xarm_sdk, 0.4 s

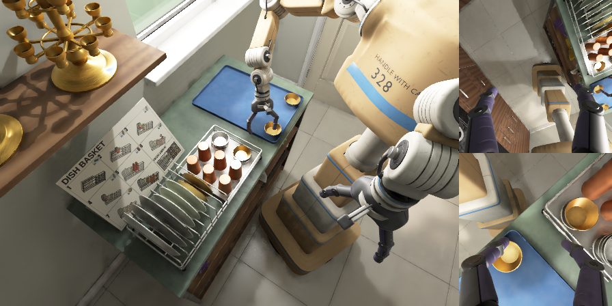R 245 -331 943, 11 35 -93, 95 -32 -1, 89, tips 0 -53 146, 0 52 147. L 440 172 1339, 0 0 -100, 0 -100 0, 126, tips 0 75 146, 0 -74 147. Base. Camera 728 179 1848, -28 -45 -85, -86 52 1
right.set_servo_cartesian([245.3, -331.1, 942.8, -179.3, -21.5, 71.0])
right.set_gripper_position(600)
right.move_thumb(0.0, -53.3, 145.9)
right.move_index(0.0, 52.3, 146.8)
left.set_servo_cartesian([439.8, 171.7, 1338.5, -179.9, 0.2, 0.0])
left.set_gripper_position(850)
left.move_thumb(0.0, 74.6, 146.0)
left.move_index(0.0, -74.1, 146.5)
base.move(0.0, 0.0, 0.0)

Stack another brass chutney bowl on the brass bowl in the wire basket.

right.set_servo_cartesian([171.9, -348.4, 936.7, -179.7, -26.3, 81.9])
right.set_gripper_position(606)
right.move_thumb(0.0, -53.5, 145.9)
right.move_index(0.0, 52.9, 146.8)
left.set_servo_cartesian([440.1, 172.0, 1338.3, -179.9, 0.1, 0.0])
base.move(-0.1, -0.1, 0.0)
